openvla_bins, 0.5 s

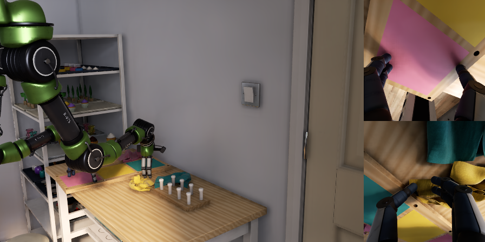R -152 237 1639, 2 98 21, -9 21 -97, 28, tips 0 -23 146, 12 22 147, -12 22 147. L -444 249 1609, 2 97 22, 85 10 -51, 126, tips 0 75 143, 12 -72 144, -12 -73 144. Base. Camera 1383, -3 -98 -21

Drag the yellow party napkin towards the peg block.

128 136 128 128 128 128 56 128 128 128 128 128 128 128 128 128 128 128 128 128 128 128 232 128 128 128 128 128 128 128 128 128 128 128 128
